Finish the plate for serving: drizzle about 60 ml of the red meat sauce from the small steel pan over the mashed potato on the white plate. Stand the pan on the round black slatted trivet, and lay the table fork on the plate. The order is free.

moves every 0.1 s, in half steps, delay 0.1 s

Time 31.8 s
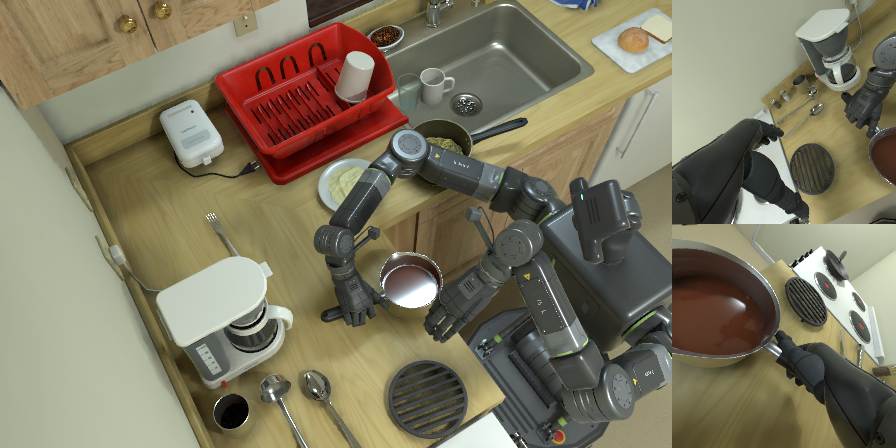C558 R493863414484598508552515416000t566596579i523558590m505556589r487554586l471554582e526814490 L543796376500600502586499551096t515512623i521394624m504394625r487393622l472396602e602787333

Rm500498497r501498497
Rm500498497l500499499
Ri499498497m500498497l500499499
Ri499498497m500498497r500498497l500499499
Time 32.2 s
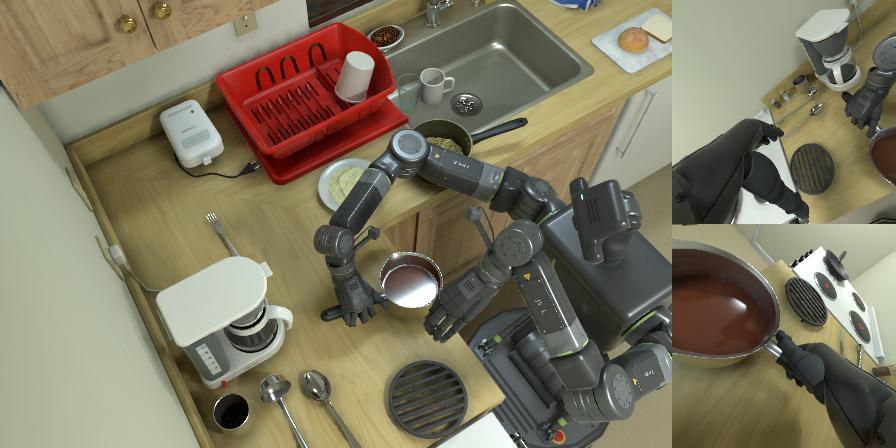C558 R493863414484598508552515416000t566596579i522556589m505554587r488553584l470553581e526814490 L543796376500600502586499551096t515512623i521394624m504394625r487393622l472396602e602787333

Ri500498497m500498497
Ri501498497m500498497l500499499
Ri500498497m500498496r500499497l500499499
Rr500499497
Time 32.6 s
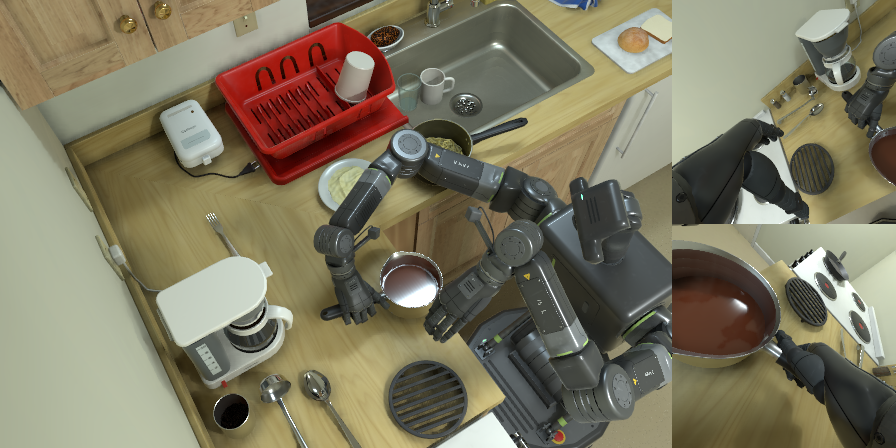C558 R493863414485598508552515416000t566596578i523554588m505552585r488551582l470552580e526814490 L543796376500600502586499551096t515512623i521394624m504394625r487393622l472396602e602787333

Ri499498497r500499497l500499499
Rm500498496r500499497
Ri500498497r500499497l500499499
Ri500498497r500499497
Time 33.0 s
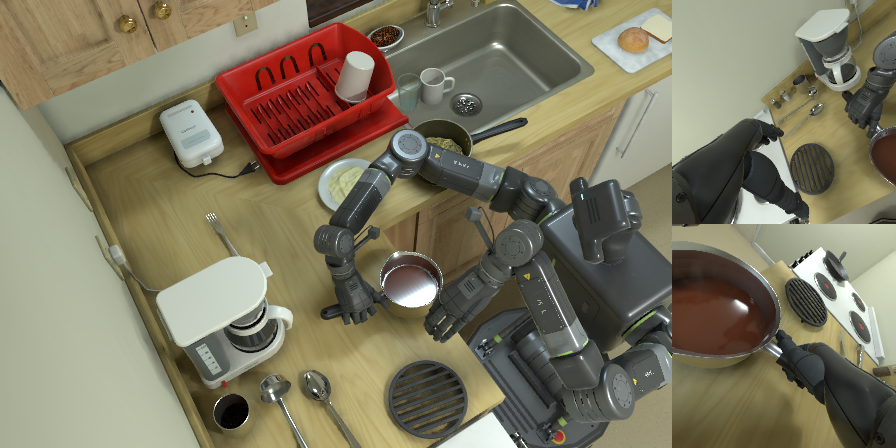C558 R493863414485598508552515416000t567596578i522553586m505550583r488550580l470551579e526814490 L543796376500600502586499551096t515512623i521394624m504394625r487393622l472396602e602787333

Ri500498497r500499497l501499499
Ri500498497m500499496r500499497l501499499
Rr500499497
R500496500501502502500t497500502i500498497m500499496r500499497l500499499
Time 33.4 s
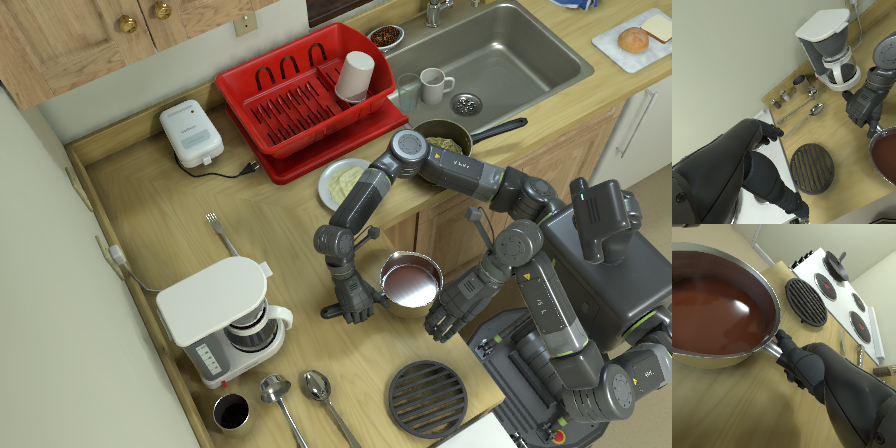C558 R493863414485599508552515416000t567596577i522551585m505550582r488549579l471550578e526814490 L543796376500600502586499551096t515512623i521394624m504394625r487393622l472396602e602787333

Ri500498497l500499499
R499496498503500501500i500498497m500499496r500499497
R501494497502500499500i500498497l500499499
R502492499502500499500i500498497m500499496r500499497l500499499
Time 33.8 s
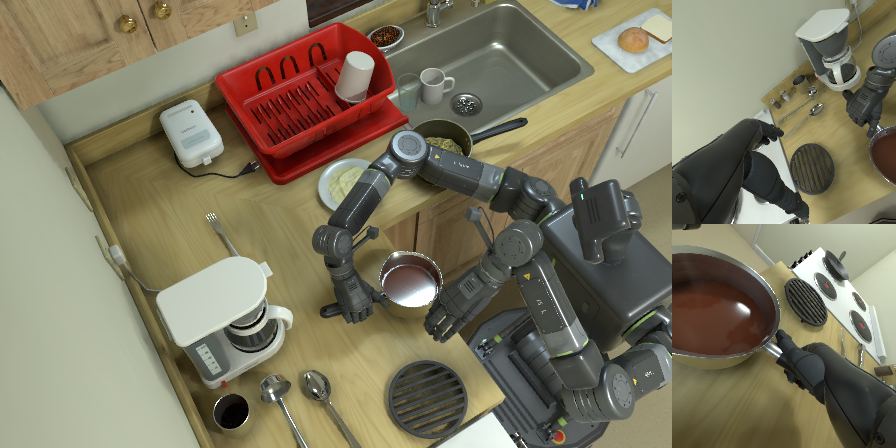C558 R493863414487599510552515416000t567596577i522550584m505549581r488548577l471549577e526814489 L543796376500600502586499551096t515512623i521394624m504394625r487393622l472396602e602787333

R502492499502500499500i500498497
R502492499502500499500i500498497m500499496r500499497l500499499
R502492499502502499500i500498497l500499499
R503492498503502498500i500498497r500499497
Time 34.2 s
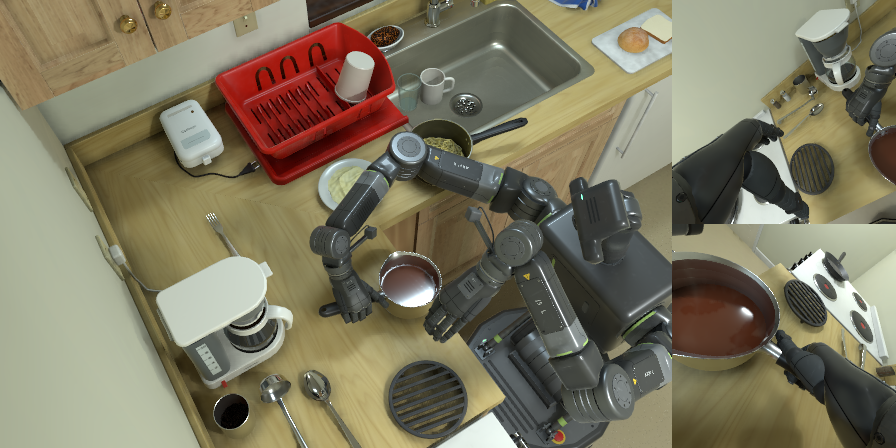C558 R493862414489599510552515416000t567596578i522548583m505548580r488547576l471548576e526814488 L543796376500600502586499551096t515512623i521394624m504394625r487393622l472396602e602787333

R503490498503500498500i500498496m500499496l500499499
R503492498502500496500l500499499
R501492497r500499497
R502492499502502496500i500499496m500499496l500499499
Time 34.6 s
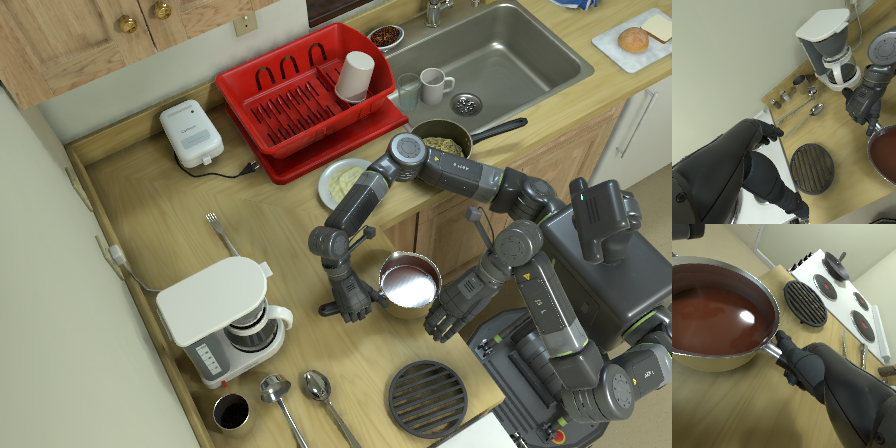C558 R492861414490599511553515416000t566596579i522546582m505547579r488546575l471547575e525814487 L543796376500600502586499551096t515512623i521394624m504394625r487393622l472396602e602787333

Rl500499499
R504492500i500499497r500499497
Ri500499496m500499496l500499499
Rl500499499
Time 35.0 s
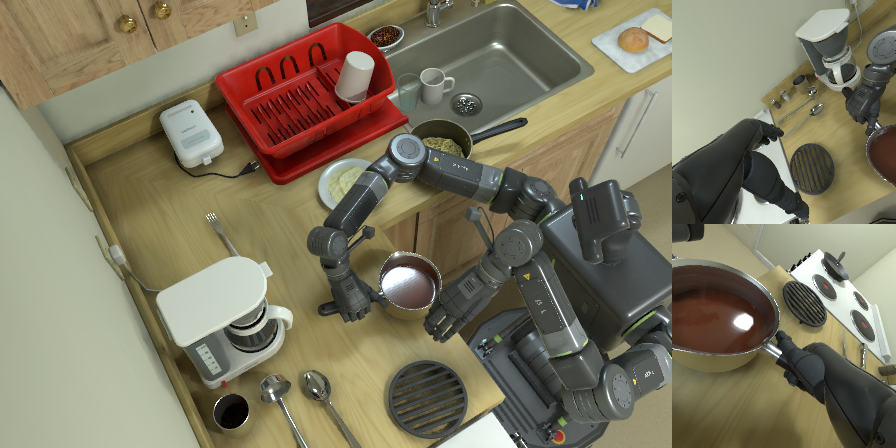C558 R493861414491599512553515416000t565596579i522544580m505547579r488545574l471546574e525813487 L543796376500600502586499551096t515512623i521394624m504394625r487393622l472396602e602787333

Ri500499496
Rm500499496r500499497l500499499
Ri500499496l500499499
hold
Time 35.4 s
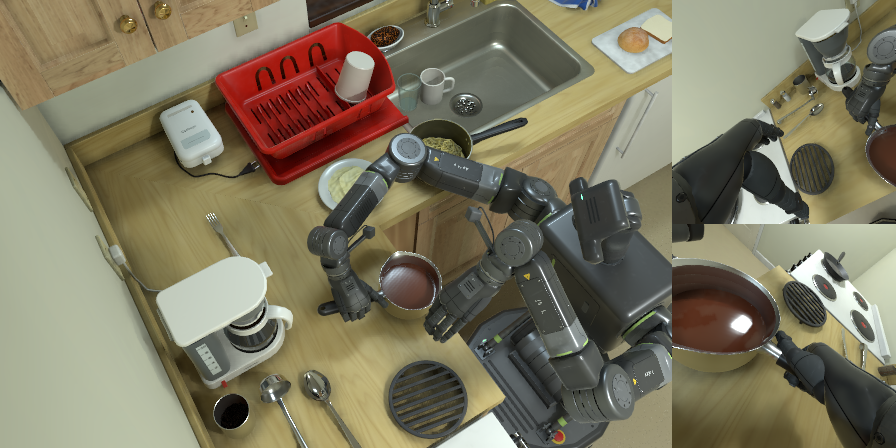C558 R493861414491599512553515416000t565596579i522543579m505546578r488544573l471544573e525813487 L543796376500600502586499551096t515512623i521394624m504394625r487393622l472396602e602787333

Ri500499496m500499496l501499499
Rl501499499
Rr500500497
Ri500499496l500499499
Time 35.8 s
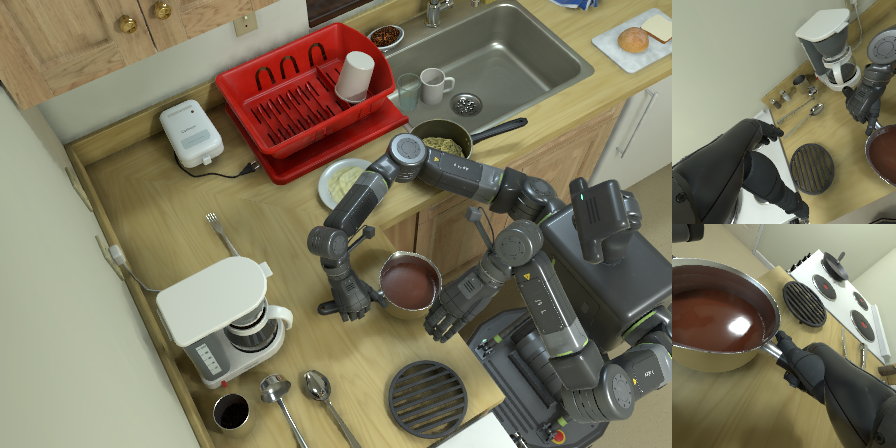C558 R493861414491599512553515416000t565596579i522542578m505545578r488543573l472543571e525813487 L543796376500600502586499551096t515512623i521394624m504394625r487393622l472396602e602787333

Rl500499499
Rr500500497
Rm500499496l500499499
Ri500499496l500499499
Rr500500497
Rl500500499
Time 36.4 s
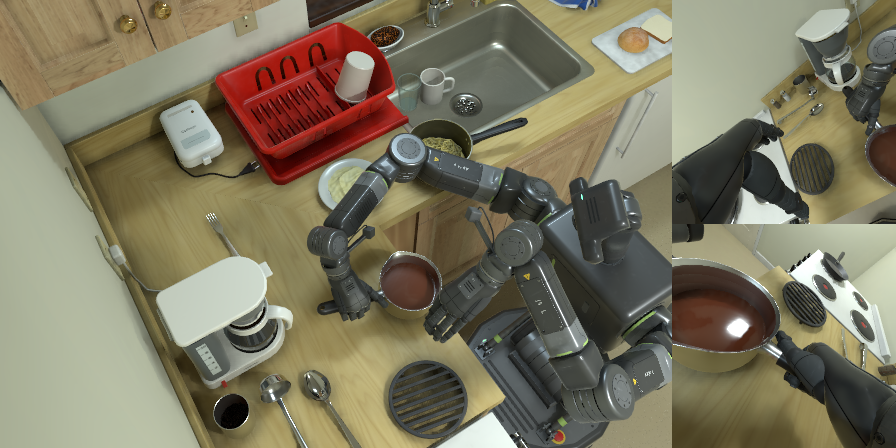C558 R493861414491599512552515416000t565596579i521541577m505544577r488543572l472541570e525813487 L543796376500600502586499551096t515512623i521394624m504394625r487393622l472396602e602787333

Rr500500497l500500499
Rl500500499
Rl500500499
Rr500500497l500500499
Rm500499496l500500499
Rl500500499
hold
Ri500499496r500500497l500500499
hold
Rl500500499
Rr500500497
Rm500500496l500500499
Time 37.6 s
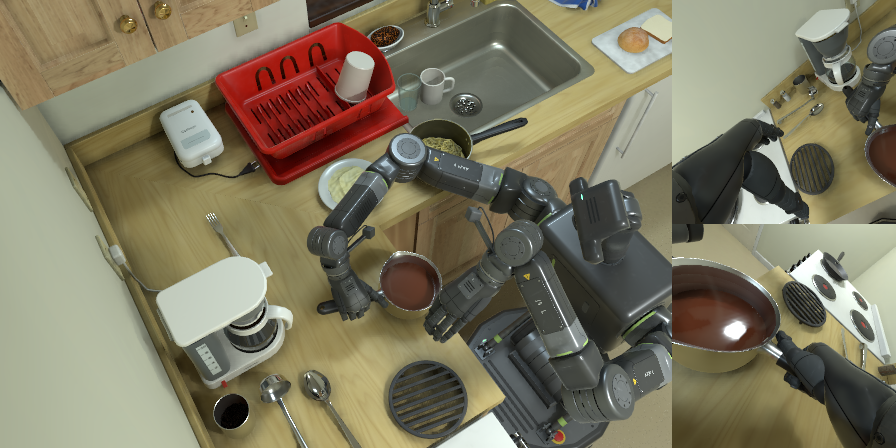C558 R493861414491599512552515416000t565596579i521540576m505544576r489542572l472541567e525813487 L543796376500600502586499551096t515512623i521394624m504394625r487393622l472396602e602787333

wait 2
Rr500500497l500500499
hold
R502494499501500497500
hold
R502494499498500497500l500500499
Rr500500497
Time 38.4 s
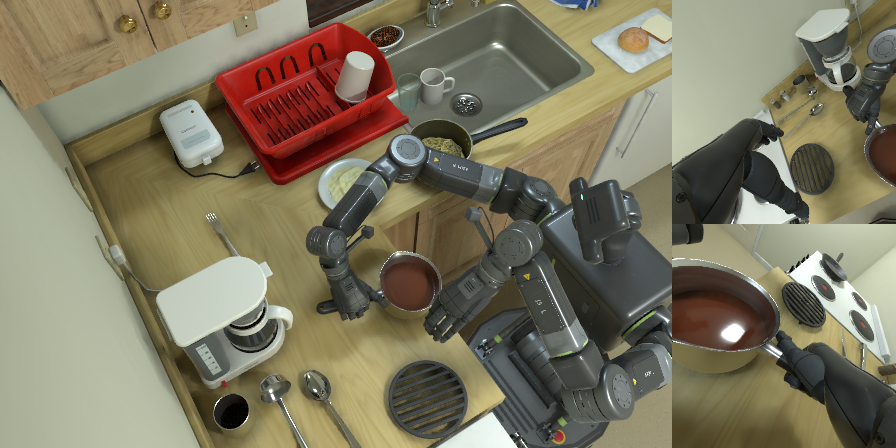C558 R492861414492599511553514416000t565596579i521540576m505543576r489542571l472541567e525814487 L543796376500600502586499551096t515512623i521394624m504394625r487393622l472396602e602787333

R502492499498500497500m500500496
R503492498497498495500l500500499
R503492498496500493500
R503492498496500493500m500500496r500500497
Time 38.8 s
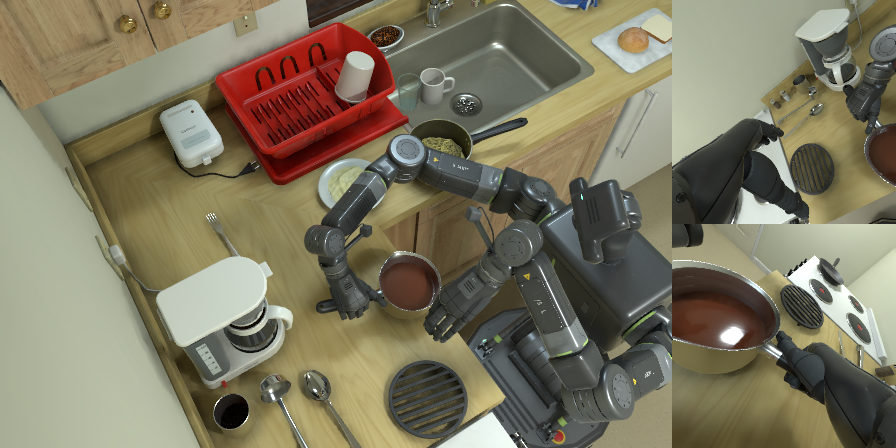C558 R492861413494600508553509416000t565596579i521540575m505543576r489541571l472541567e525815487 L543796376500600502586499551096t515512623i521394624m504394625r487393622l472396602e602787333

R503490498497500495500i500499496l500500499
R503490498496500493500m500500496r500500497
R503492498496500493500
R503492501496500493500t498501500m500500496r500500497l500500499
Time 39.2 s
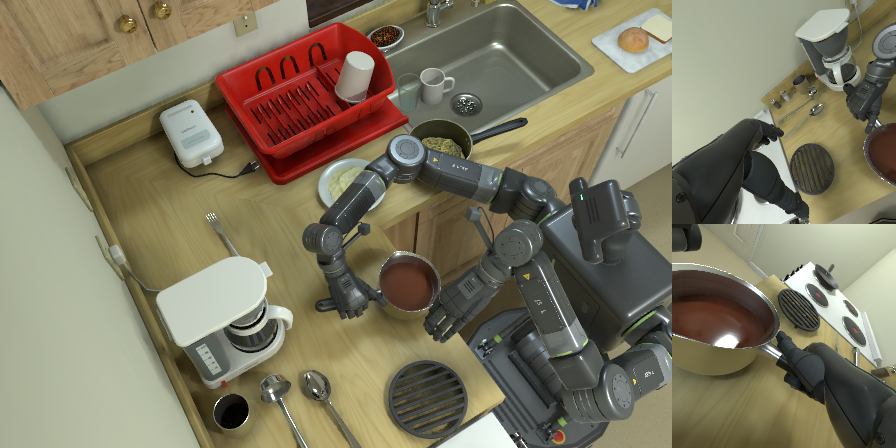C558 R492860413497600503554505416000t565596579i522539575m505542575r489540570l472541566e525816488 L543796376500600502586499551096t515512623i521394624m504394625r487393622l472396602e602787333

R503490501496500493500t495502500r500500497
R502490499495500491500m500500496
R503490498498500492500t495502499r500500496l500500499e496500489
R503492498498500492500t496502499m500500495e499494491
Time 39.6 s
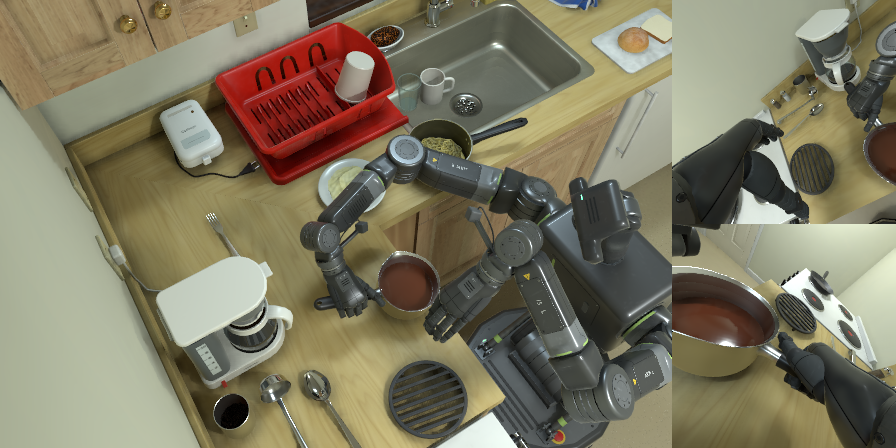C558 R492860413499600499554500416000t560598579i522539574m505542575r489540570l472541566e525817488 L543796376500600502586499551096t515512623i521394624m504394625r487393622l472396602e602787333

R504490500498500492500t496502499i500499496e498498492
Rt496501499l500500499
R504494500500500493500m500500495r499500496
R503490498499500494500l500500499
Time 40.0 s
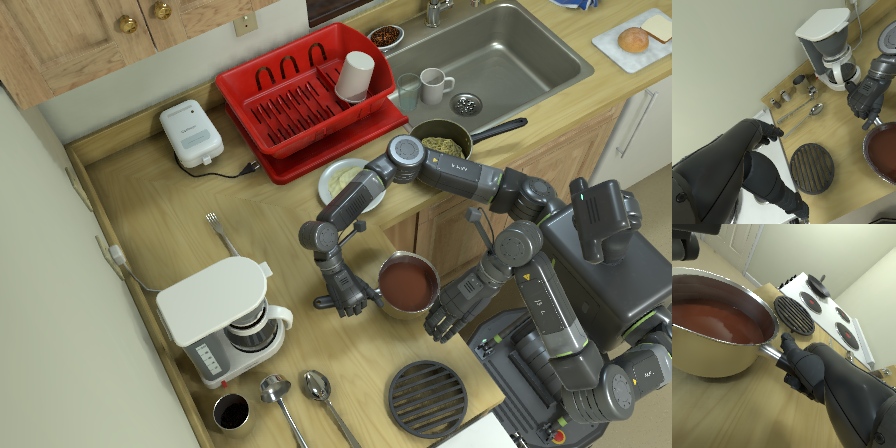C558 R492860413502600497554497416000t555600578i522538574m505541574r489539568l472540565e525817489 L543796376500600502586499551096t515512623i521394624m504394625r487393622l472396602e602787333

hold
Ri500500496l500500499
Rr500501496
hold
Rl500500499
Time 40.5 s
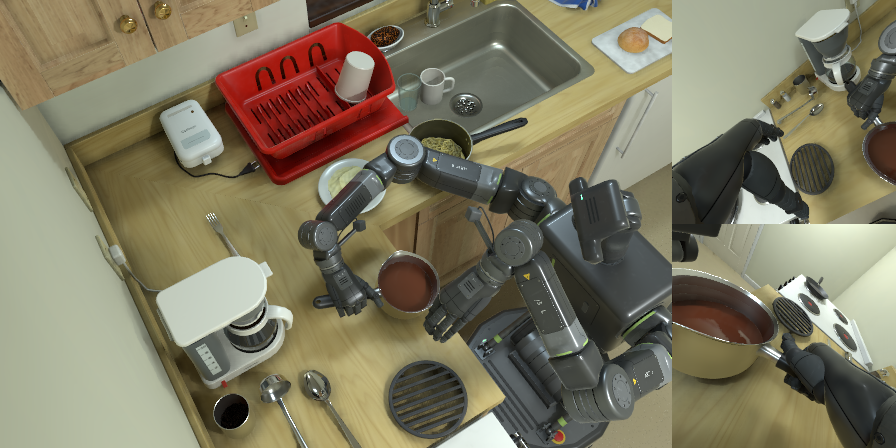C558 R492860413502600496554495416000t554600578i522538573m505540573r488538568l472540565e525817489 L543796376500600502586499551096t515512623i521394624m504394625r487393622l472396602e602787333

Ri500500496m500500495
hold
Rl500500499
Rr500501496
hold
Ri500500496
Rl500500499
hold
Rm500501495
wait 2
R504492500501500495500
hold
R503492501501500495500r500501496
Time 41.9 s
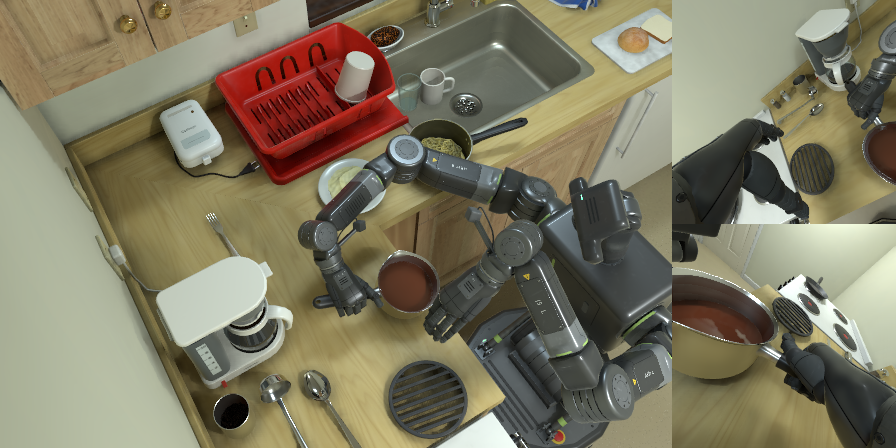C558 R492859413503600495554495416000t554600578i522537573m505539573r488537567l472540564e525817489 L543796376500600502586499551096t515512623i521394624m504394625r487393622l472396602e602787333

R501492502500500493500i500500496
R502494503
R504494502499502491500l500500499
R504494502498502492500r500501496
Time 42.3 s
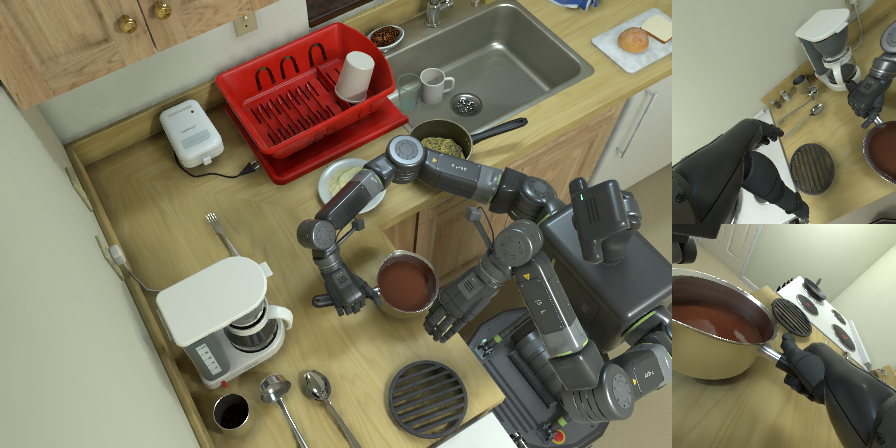C558 R492860413504600494554493416000t554600578i522537573m505539573r489537567l472540564e525818490 L543796376500600502586499551096t515512623i521394624m504394625r487393622l472396602e602787333

R502492503497502490500i500500496
R502492503497502490500m500501495
R502492503498502489500l500500499
R503494505497504488500r500501496
